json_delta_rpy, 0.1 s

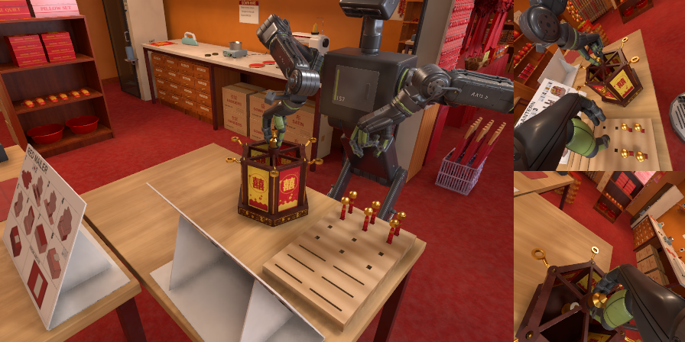R 470 -55 207, 1 3 -100, -16 -99 -4, 19, tips 13 28 124, 22 62 125, 5 61 125, -10 43 56, -22 41 51. L 400 218 237, 0 1 -100, -49 87 1, 24, tips 15 -27 124, 24 -67 125, 6 -66 126, -10 -40 66, -22 -39 60. Base. Camera 1169 530 626, -63 -59 -50, -68 73 0

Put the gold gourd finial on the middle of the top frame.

{"right": {"position": {"x": 0.3, "y": 0.4, "z": 0.5}, "rotation": {"roll": -0.8, "pitch": 0.1, "yaw": 4.2}, "grip": 0.23, "thumb": {"thumb_x": -0.4, "thumb_y": -4.0, "thumb_z": 0.6}, "index": {"index_x": -0.2, "index_y": 3.2, "index_z": 0.6}, "middle": {"middle_x": 0.0, "middle_y": 3.0, "middle_z": 0.6}}}
